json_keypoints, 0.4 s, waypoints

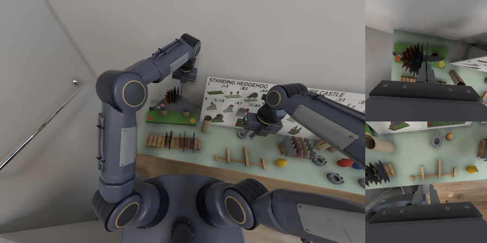R 293 -284 225, 0 1 -100, -19 -98 0, 16. L 576 1 253, 16 12 -98, -8 -99 -14, 2. Base. Head 0 54. Camera 45 -1 682, 58 0 -81, 0 -100 0
{"right": {"points": [293.7, -284.4, 345.5, 296.9, -266.0, 225.6, 290.0, -301.7, 225.4]}, "left": {"points": [557.4, -14.2, 370.9, 575.6, -10.2, 251.9, 577.4, 11.2, 254.9]}, "base": [0.0, 0.0, 0.000], "head": [-0.002, 0.951]}

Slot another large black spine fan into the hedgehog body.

{"right": {"points": [293.7, -284.6, 345.5, 296.9, -266.1, 225.6, 290.0, -301.8, 225.4]}, "left": {"points": [557.6, -13.1, 360.9, 575.7, -8.2, 241.9, 577.4, 11.5, 244.7]}, "base": [0.0, 0.1, 0.000], "head": [-0.003, 0.950]}
